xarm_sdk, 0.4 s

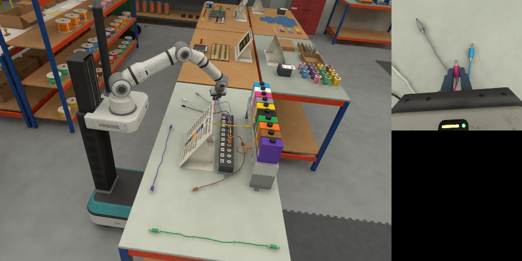R 608 414 51, -15 44 -88, 95 32 0, 14. Base. Camera 599 -1275 1066, -5 78 -62, 99 12 7
arm.set_servo_cartesian([608.4, 414.2, 51.1, -180.0, -27.9, 108.7])
arm.set_gripper_position(104)
base.move(0.0, 0.0, 0.0)

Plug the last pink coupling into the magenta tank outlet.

arm.set_servo_cartesian([621.8, 374.7, 103.5, -178.5, -22.9, 94.3])
arm.set_gripper_position(4)
base.move(0.1, 0.0, 0.0)
